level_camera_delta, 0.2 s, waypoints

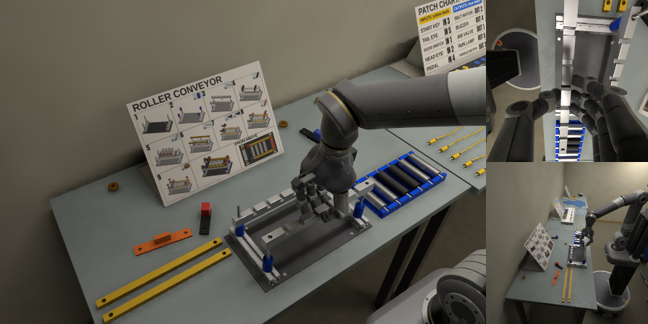R 168 680 587, -3 100 3, -54 -4 84, 11, tips 0 -21 175, 30 14 178, 0 14 178, -30 14 178. Base. Camera 1635, -1 67 74, 100 1 0

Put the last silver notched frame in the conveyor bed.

R500502500500500500489t500527488i500485494m500482492r500485494 B500500500
